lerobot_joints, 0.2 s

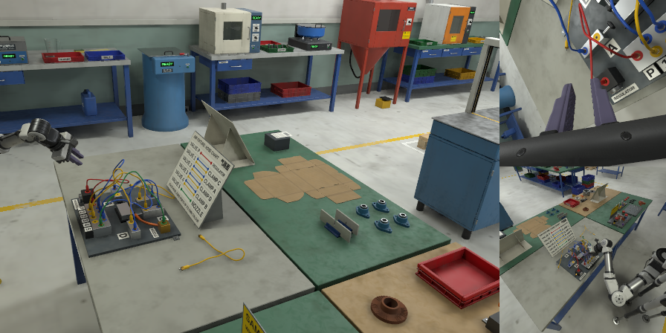R joints -82 74 71 129 -48 -101 -3, 701 229 257, 54 38 -75, -27 -77 -58, 21. Torso joints 682. Base. Camera 716 -1473 1003, 36 83 -43, 93 -37 5
{"j1.pos": -82.4, "j2.pos": 74.0, "j3.pos": 70.5, "j4.pos": 128.5, "j5.pos": -48.1, "j6.pos": -101.4, "j7.pos": -3.5, "grip.pos": 19, "t1.pos": 681.8, "forward.pos": 0.0, "left.pos": 0.0, "turn_left.pos": 0.0}

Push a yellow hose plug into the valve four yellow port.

{"j1.pos": -80.9, "j2.pos": 78.0, "j3.pos": 72.8, "j4.pos": 124.7, "j5.pos": -48.0, "j6.pos": -102.3, "j7.pos": 2.6, "grip.pos": 24, "t1.pos": 681.9, "forward.pos": 0.0, "left.pos": 0.0, "turn_left.pos": 0.0}
